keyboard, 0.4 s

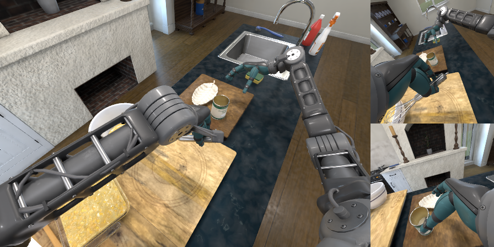R 229 473 586, -62 69 -36, -52 -1 86, 95, tips 15 -8 124, 21 101 126, 4 102 125, -13 101 122. L 49 392 252, 16 98 -6, -31 -1 -95, 14, tips 16 -28 124, 22 -58 125, 3 -58 124, -12 -55 122. Base. Head -41 53. Camera 670, 0 80 61, 100 0 0

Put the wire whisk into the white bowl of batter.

L> a57 r30 w60 k2 q7 l7 x14 index 0 0 1
